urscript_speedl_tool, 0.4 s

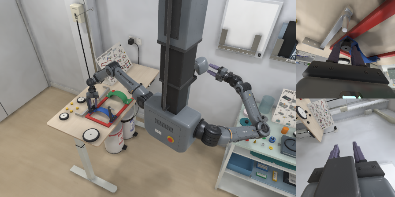R 447 893 1354, -71 -6 70, 6 -100 -3, 44. L -479 1290 1380, 2 87 -50, 100 0 5, 37. Base. Camera 2228, 0 66 75, 100 1 0

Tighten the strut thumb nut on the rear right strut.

speedl(in_tool([0.000, 0.000, 0.000, 0.00, 0.00, 0.00]), a=5) # right
rq_move(135) # right
speedl(in_tool([0.002, 0.002, 0.000, -0.49, 0.01, -0.86]), a=5) # left
rq_move(190) # left
set_base([0.000, 0.000, 0.000])
